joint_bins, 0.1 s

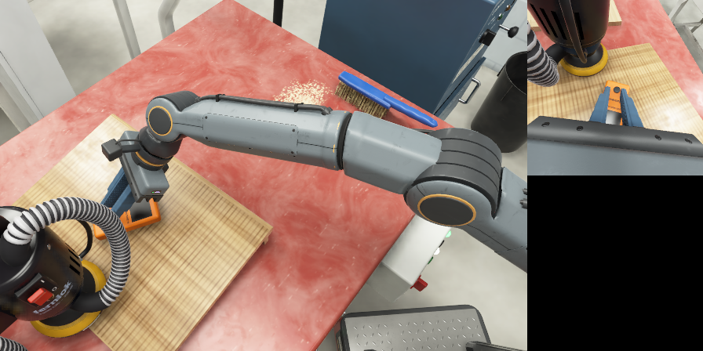R joints -63 59 47 34 51 -66, 350 873 1001, -19 59 -79, 92 38 6, 23. Torso joints 627. Camera -42 619 1732, 53 -7 -85, -8 -100 3

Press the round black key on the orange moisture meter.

129 132 123 133 131 122 2 128
